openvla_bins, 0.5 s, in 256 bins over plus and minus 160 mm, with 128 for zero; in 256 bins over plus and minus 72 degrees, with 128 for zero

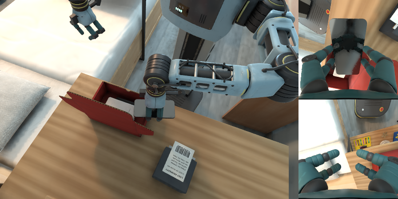R -248 -268 728, -4 45 89, 81 54 -23, 32, tips 19 -25 109, 19 24 109, -19 24 109, -19 -24 109. L 16 31 632, -3 46 89, -2 89 -46, 68, tips 19 41 131, 19 -43 131, -19 -43 131, -19 41 131. Base. Camera 699, 4 -46 -89

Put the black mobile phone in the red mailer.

128 128 128 128 128 128 74 128 128 128 128 128 128 128 128 128 128 128 128 49 109 136 127 139 150 121 128 128 128 128 127 128 128 127 128 128 129 128 128 128 128
